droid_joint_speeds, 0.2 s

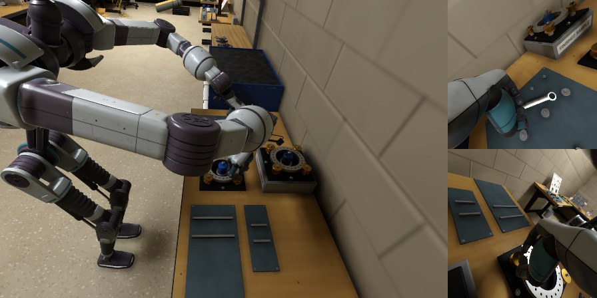R joints 108 19 -108 75 103 -105 -159, 694 -95 862, 0 -1 -100, -81 -58 1, 0, tips 24 43 134, 28 70 136, 9 56 79. L joints 94 61 -93 105 49 -44 46, 731 283 844, 0 0 -100, -97 25 0, 0, tips 24 -42 134, 28 -67 134, 9 -55 80. Torso joints 482. Base. Camera 548 -707 1554, 9 74 -66, 100 -5 8

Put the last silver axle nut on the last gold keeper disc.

[0.00, 0.00, 0.00, -0.01, 0.00, 0.00, -0.01, 1.00, 0.000, 0.000, 0.000, 0.000, 0.000, 0.000, 0.000, 0.000, 0.000, -0.11, 0.07, 0.12, 0.42, -0.40, -0.39, 0.62, 1.00, 0.000, 0.000, 0.000, 0.000, 0.000, 0.000, 0.000, 0.000, 0.000, 0.000, 0.000, 0.000, 0.00]
